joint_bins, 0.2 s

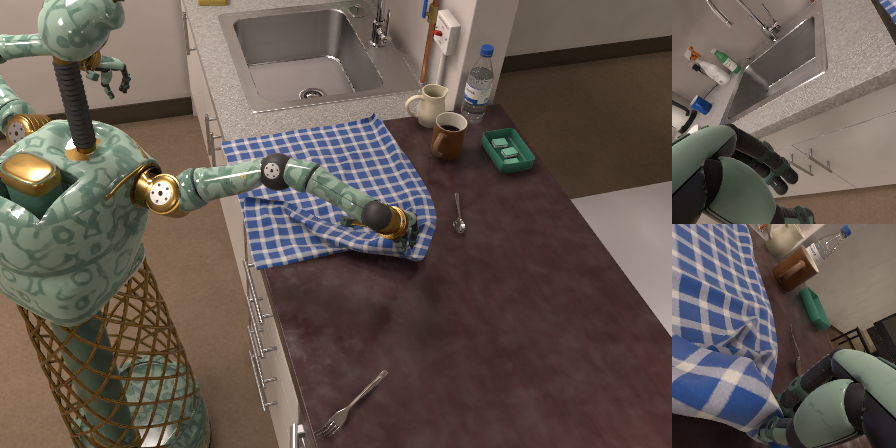R joints 132 51 -83 47 -93 73 82, 288 -623 61, 7 -17 -98, 99 -13 9, 0, tips 13 30 105, 18 42 105, 2 42 107. L joints 147 70 64 133 93 75 -127, 346 189 103, 0 0 -100, -98 17 0, 22, tips 13 -22 105, 18 -57 106, 4 -57 106. Torso joints 683. Camera -709 -927 1173, 63 30 -72, 48 -88 5

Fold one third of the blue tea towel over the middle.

137 115 125 139 131 132 133 0 128 128 128 128 128 128 128 128 128 128 127 128 128 128 128 129 71 128 128 128 128 128 128 128 128 128 128
